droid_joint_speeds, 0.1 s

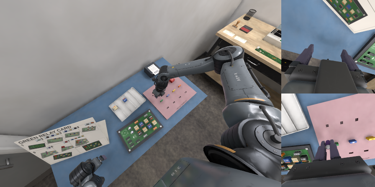R joints 76 59 -114 98 -55 -12 -54, 404 -368 957, 0 0 -100, 1 -100 0, 16. L joints -27 5 -5 124 14 -98 2, 276 250 960, 0 0 -100, 17 -99 0, 94. Torso joints 627. Base. Camera 209 -38 1738, 34 -27 -90, -61 -79 0

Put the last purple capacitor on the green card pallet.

[0.08, -0.41, -0.23, 0.50, -0.02, -0.35, 0.84, 0.91, 0.01, 0.01, 0.00, 0.01, 0.00, -0.02, 0.01, 0.00, -0.005, 0.000, 0.000, 0.00]
